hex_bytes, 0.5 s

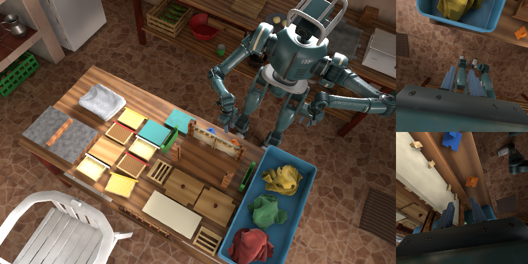R 255 1371 781, 19 95 -25, 68 5 73, 37. L 641 1276 777, -1 100 0, -87 -1 49, 30. Base. Camera 1548, 5 88 48, 100 -6 0

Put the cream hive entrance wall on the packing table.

82A4CF65E714AE75C4A35800800800800800800BAD800800800
